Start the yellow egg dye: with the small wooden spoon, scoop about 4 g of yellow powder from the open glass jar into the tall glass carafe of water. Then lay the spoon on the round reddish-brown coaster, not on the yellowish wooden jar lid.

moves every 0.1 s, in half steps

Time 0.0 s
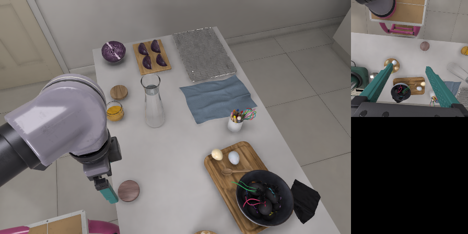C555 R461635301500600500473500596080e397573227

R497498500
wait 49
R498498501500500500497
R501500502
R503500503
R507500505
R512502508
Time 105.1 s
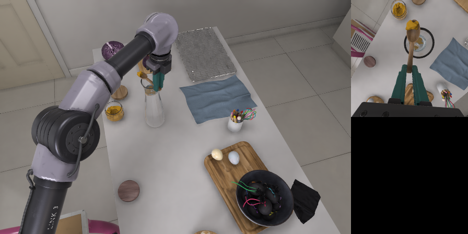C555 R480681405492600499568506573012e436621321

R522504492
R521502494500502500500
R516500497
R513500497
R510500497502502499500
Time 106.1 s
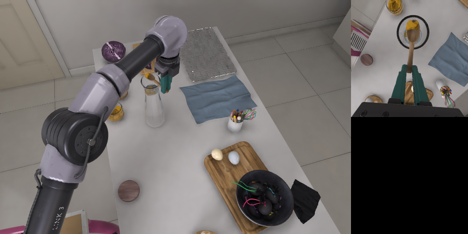C555 R486683404492600500570506571012e440623321

hold
hold
hold
R500498497502500496500
R500498497505500493500
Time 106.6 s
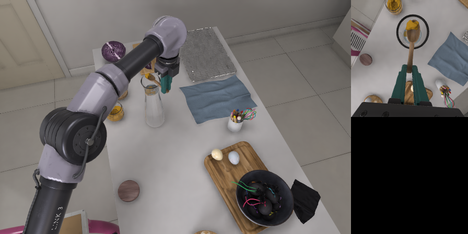C555 R486683404494600500570504572012e439622321

R502496499507500489500
R504496499509500485500
R503496500513500481500e453460484
R504494499516500479500
R503494500515500477500
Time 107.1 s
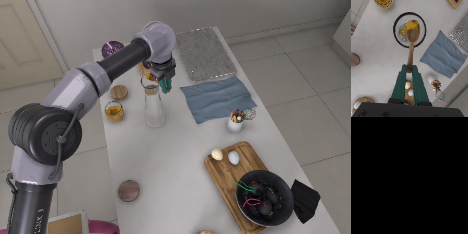C555 R488683404509599512569485571012e429613317

R504496499517500476500
R504498499517500476500
R504496499517500476500
R503496500517500476500
R500494500518500478500
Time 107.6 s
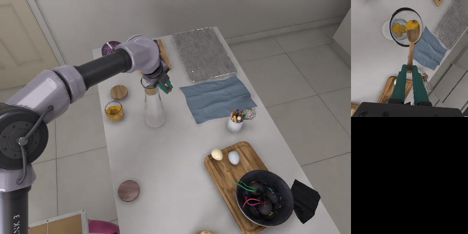C555 R489683405530592527563460567012e417603310

R502494499518500478500
R502496499517500476500
R502498499517498476500
R500494500518498478500
R500494500518500478500
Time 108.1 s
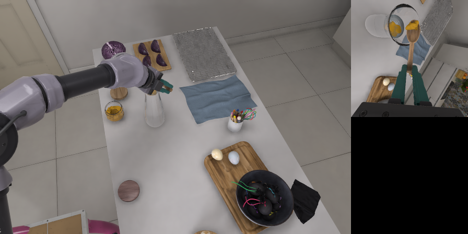C555 R490682405548578541551437558012e407599305

R500496500518498478500
R499496498518498478500
R499494498518498478500
R497494500519498476500
R499494498519498476500
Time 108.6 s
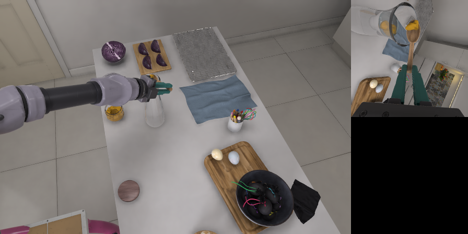C555 R490681405561558554535419547012e394600306

R499496498517496476500
R500496500517496476500
R500494500519496476500
R499494498519496479500
R499494498519496479500
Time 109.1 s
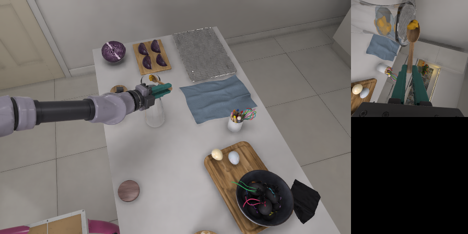C555 R490680406568534564515407533012e381609311

R499494498518496478500
R499496498518498478500
R499494498518496478500e464562532
R499494498516496479500e468562531
R499494498518496480500e473564530
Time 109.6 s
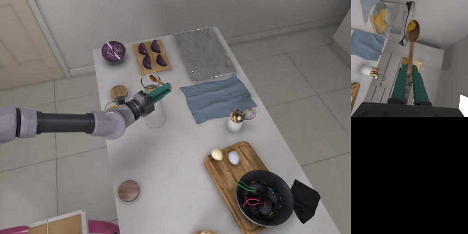C555 R490679406570509571495402518012e372624319

R497494497519496479500e476568530
R497494497519494476500
R496494498518494478500
R497494497518496478500
R497494497518496478500
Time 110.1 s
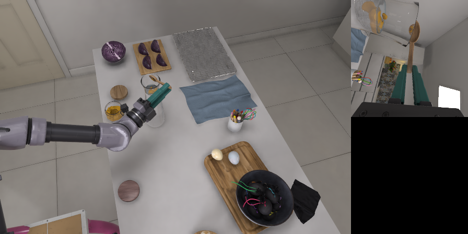C555 R489678405566483573475403500012e367642327

R497494497519494476500
R497494497519494476500e499588527
R497494497518494478500e501588523
R496494495518494478500
R496494495518494480500
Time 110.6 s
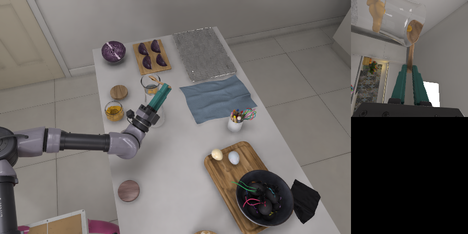C555 R489677405555458572456412482012e367665333

R496494498515496483500
R496494498513496484500
R497496497508496488500
R499498496506498492500
hold
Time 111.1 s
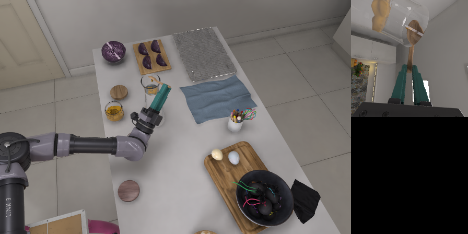C555 R488677405548446569447419473012e370677335

R497498497503500497500
R497496497
hold
hold
hold
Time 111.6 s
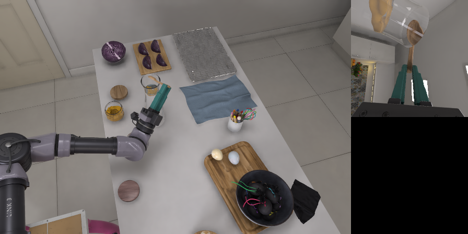C555 R488676405548445568447420473012e370678335

hold
R500496497498500501500
R500494497
R499490498497500503500
R497484497497500505500
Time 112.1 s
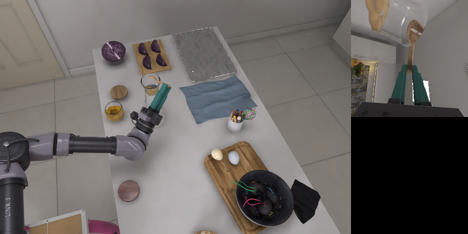C555 R488675405549447569448419474012e370676335

R497478497494500508500
R497472497490502510500
R499466496487504513500
R498464494487504516500
R495476491484502518500
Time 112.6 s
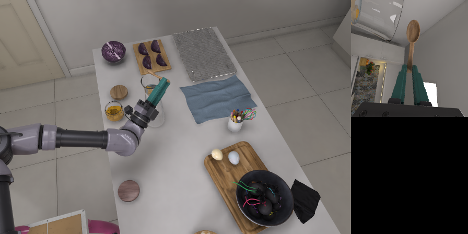C555 R488668404556460573458411484012e367659332

R493488488481502521500
R492496484481504524500
R491500476481504524500e487412459
R490504469479504525500
R488506463478504523500
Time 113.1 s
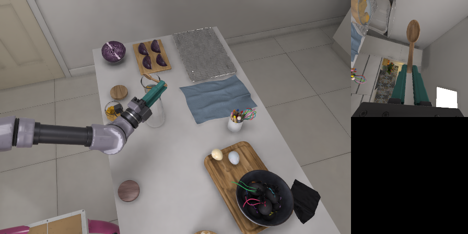C555 R485668399564488576478403503012e364634321

R486508457478504523500
R485508453479504525500
R485510453479504525500e509414436
R484514451478504523500
R482514453479504522500
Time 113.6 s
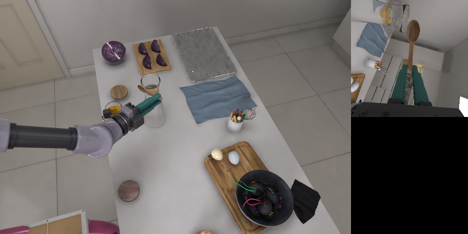C555 R481672386566517573500403523012e366611305

R482512453481504524500
R483514454481504524500
R485516456481504524500
R483520457479506522500
R483522457478506523500
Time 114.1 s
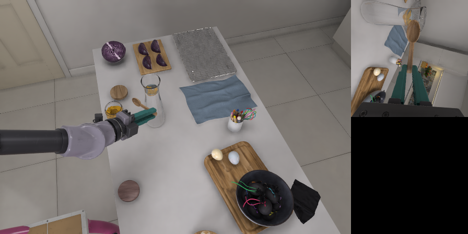C555 R477678374563544564522411541012e374593287

R482526456477504526500
R485530453479504528500
R482534453477506526500
R481536454476506527500
R481538454476504527500
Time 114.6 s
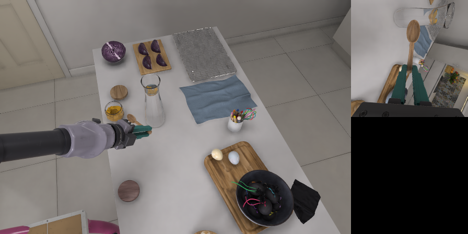C555 R473687361551571549544430556012e388582274

R482540456476504527500
R482542456476504527500
R482544456476504527500
R480544457477504526500
R480546457479504525500
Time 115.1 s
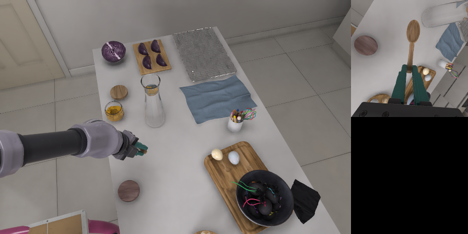C555 R468700349532590529561457567012e404578271

R481548458481504524500
R484550459482504522500
R484548459482502520500
R484546461484502518500
R483546467485504517500
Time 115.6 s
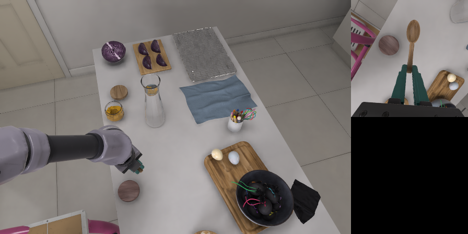C555 R464714338515598513569480570012e411581277

R486548470489502514500
R486548470489502512500
R488548469489502512500
R487550472490502510500
R488552473492502509500
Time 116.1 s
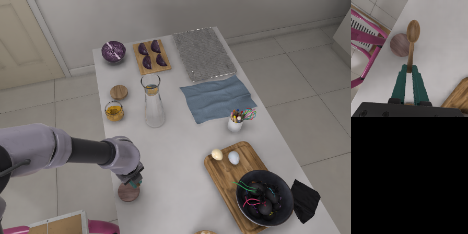C555 R460728331504600503572495570012e417585286

R488550476492502509500
R488550479494500508500
R489548480495500507500
R493542482497502505500
R494534487497502505500
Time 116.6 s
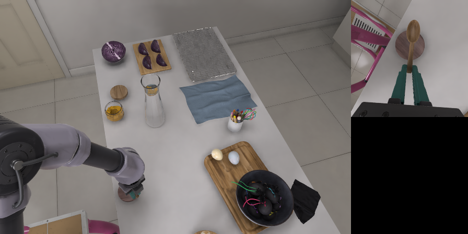C555 R458741325497600497572504569012e424592295

R497528490
R498520494498500501500
R498512494
R497506497
hold
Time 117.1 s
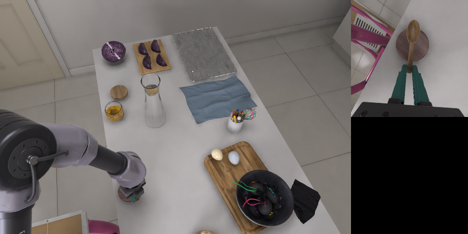C555 R458746324496600496572506569012e427595299

R499500498
hold
hold
hold
hold
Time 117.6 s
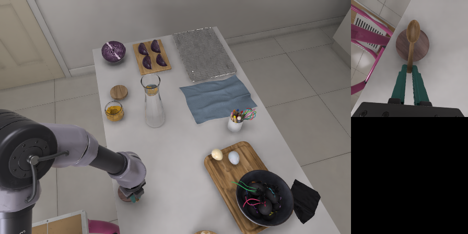C555 R458746324496600496572506569012e427595299

hold
R498500501
hold
hold
hold
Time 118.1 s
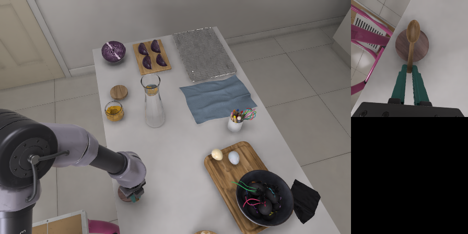C555 R458746324496600496572506569012e427595299

hold
R499502498501500502500
R500506497
R500508497501500502500
R499508498503500503500
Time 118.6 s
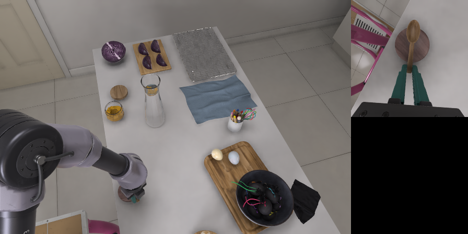C555 R458748324494600497572506569012e429596300

R500506497
R502504499501500502500
R502504499
R500504500501500502500
R497502500
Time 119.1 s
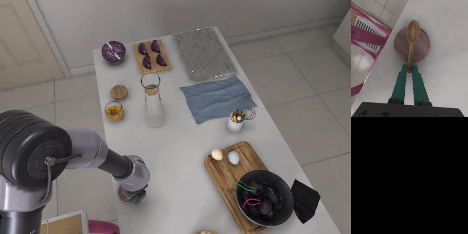C555 R459750324493600498572507569012e433597300

R499502498
hold
R499500498
hold
R498500501
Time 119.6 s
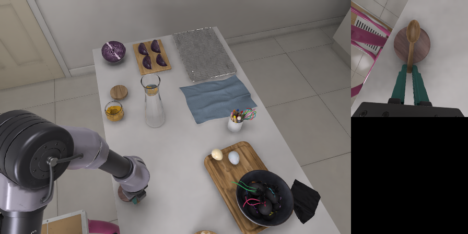C555 R459750324493600498572507569012e434597300

R498502501
hold
R499502498
hold
R499498498
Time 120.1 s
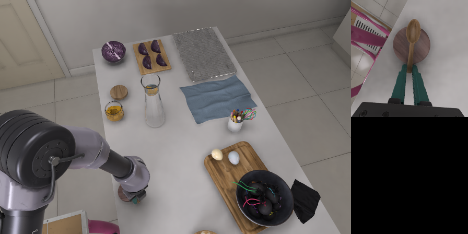C555 R459751324493600498572507569012e434598301

hold
hold
hold
hold
hold
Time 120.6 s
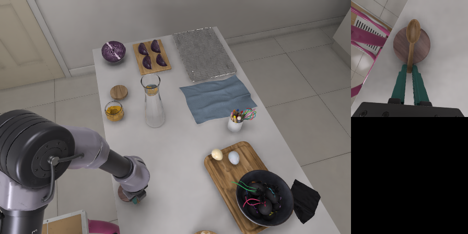C555 R459751324493600498572507569012e434598301

R499498498500500500514
R499498498502500499506
hold
hold
hold
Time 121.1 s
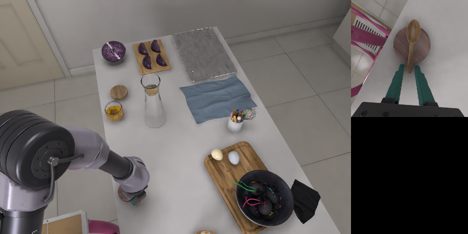C555 R459751324493600499572506569018e434598300

hold
R498498501500500500512
hold
hold
hold
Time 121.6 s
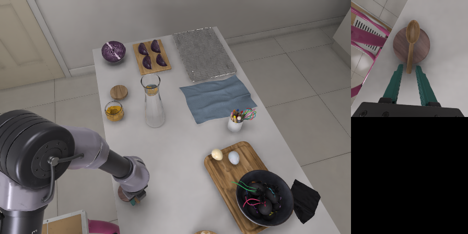C555 R458751324493600499572506569030e434598300

R499498498500500500504
R499496498
R500492500500500500505
R499482498
R497470500500500500506
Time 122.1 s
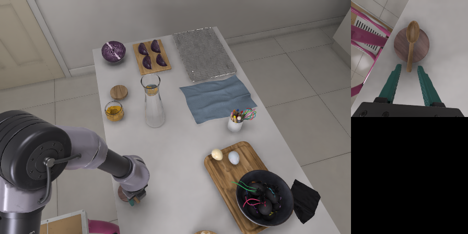C555 R459748324493600499572506569045e433597299

R497458500
R499450498500500500506
R500444497
R499442498500500500506
R500442497
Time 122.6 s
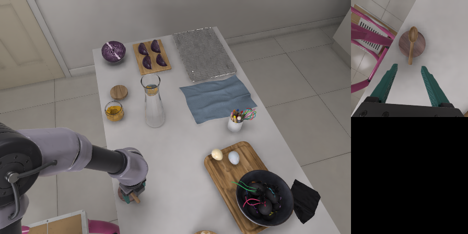C555 R459734324493600499572506569057e426589290

R502442496499500498505
R505442496
R506442498498500501506
R507442496
R510444497500500500506
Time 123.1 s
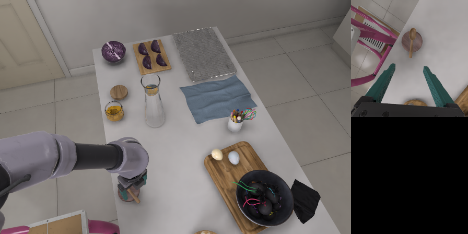C555 R461719323493600498572506569074e421582279

R510454497
R507462496500500500506
R505474496
R502486499
R500494500
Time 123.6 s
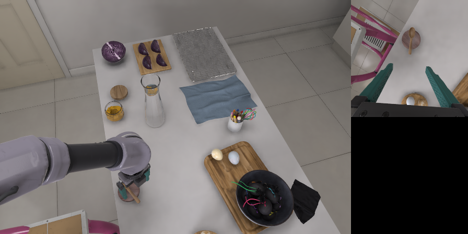C555 R463711323493600499573506569080e420579272

hold
hold
hold
hold
hold
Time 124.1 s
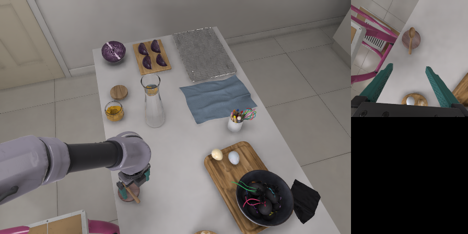C555 R463711323493600499573506569080e420579272

hold
hold
hold
hold
hold
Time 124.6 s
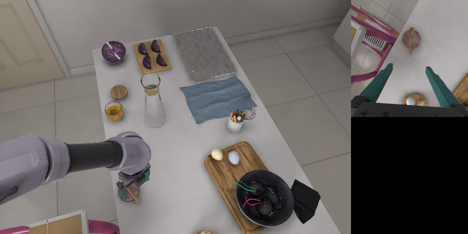C555 R463711323493600499573506569080e420579272

hold
hold
hold
hold
hold
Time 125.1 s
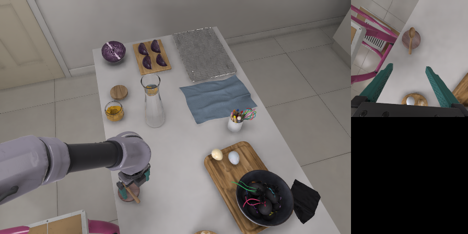C555 R463711323493600499573506569080e420579272

done
